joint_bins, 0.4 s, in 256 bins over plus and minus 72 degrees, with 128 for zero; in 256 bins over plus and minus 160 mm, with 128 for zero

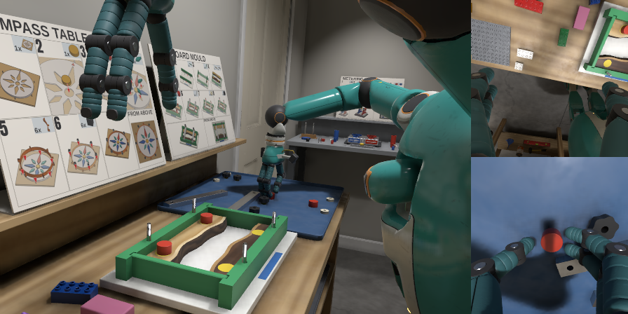R joints 62 98 -60 103 97 -73 -43, 410 -470 890, 0 0 -100, 42 91 -1, 37, tips 0 -27 145, 12 27 146, -12 26 147. L joints 115 79 -66 83 -72 116 -54, 470 337 1198, 0 0 -100, 0 -100 0, 126, tips 0 75 145, 12 -74 147, -12 -74 147. Torso joints 458. Base. Camera 298 702 1218, 19 -96 -19, -98 -20 5

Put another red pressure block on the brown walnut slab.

127 127 128 127 127 129 128 72 128 128 128 128 127 128 128 128 128 128 128 128 128 128 128 128 255 128 128 128 128 128 128 128 128 128 128 128 128 128
